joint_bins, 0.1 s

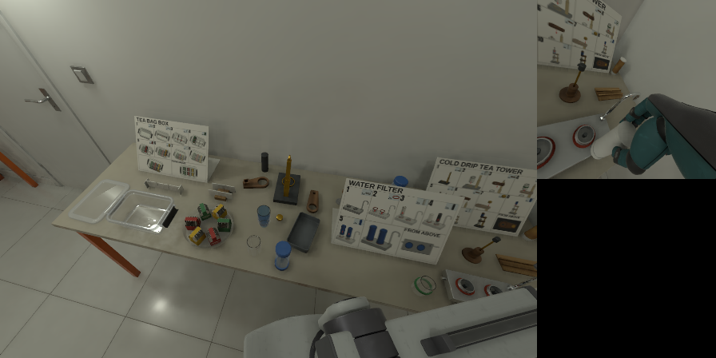R joints 81 85 86 9 -49 -15, 192 -657 187, 0 -1 -100, 36 -93 0, 31, tips 15 22 122, 24 68 124, 6 67 123, -8 29 64, -17 31 56. Torso joints 715. Base. Head -2 48. Camera 31 166 914, 67 -2 -74, -4 -100 0

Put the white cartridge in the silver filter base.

123 128 118 129 128 127 44 128 127 129 128 129 129 128 128 128 128 128 128 128 128 128 128 128 128 128 128 128
